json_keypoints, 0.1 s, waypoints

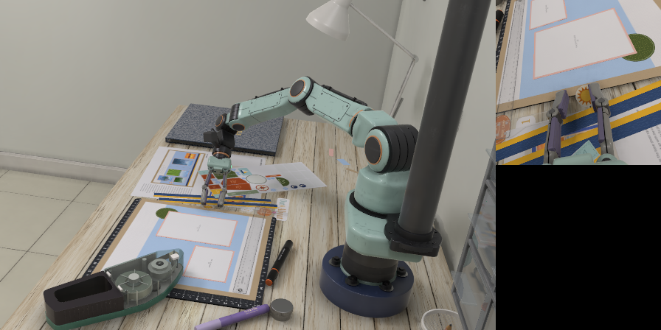R 337 -228 22, -1 79 -61, 100 0 -1, 27. Camera 157 891 637, 9 -90 -42, -99 -13 8
{"arm": {"points": [337.6, -323.1, 95.4, 313.3, -228.3, 22.0, 360.5, -228.1, 21.7]}}

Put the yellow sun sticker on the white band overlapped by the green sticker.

{"arm": {"points": [344.5, -327.6, 88.4, 317.7, -228.6, 20.9, 370.6, -228.5, 20.7]}}
